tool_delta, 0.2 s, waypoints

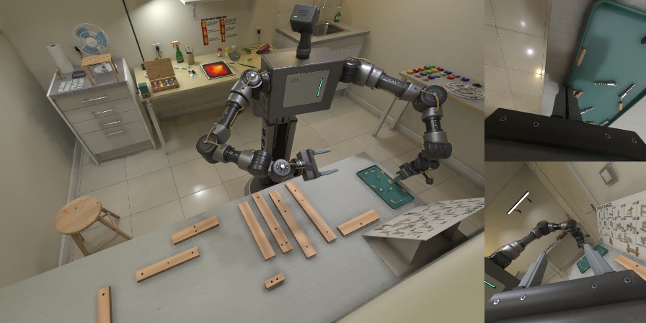R 328 614 581, 97 0 24, 21 49 -85, 70. L 819 954 750, -16 96 21, -91 -6 -41, 2. Base. Camera 975, -1 73 69, 100 2 0

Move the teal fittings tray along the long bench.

R500500500 L501500502500500500521
